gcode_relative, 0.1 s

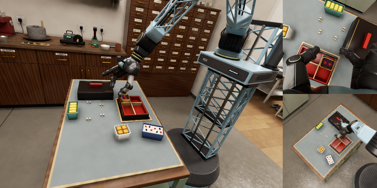R 759 -63 123, 50 5 -87, 16 -99 3, 64, tips 0 -45 176, 30 125 157, 0 42 178, -30 122 160. Camera 1006 585 497, -46 -74 -49, -88 44 16

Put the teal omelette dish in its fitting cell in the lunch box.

G91 G1 X12.6 Y0.9 Z1.0 A0.0 B-0.5 C4.2 S64.0
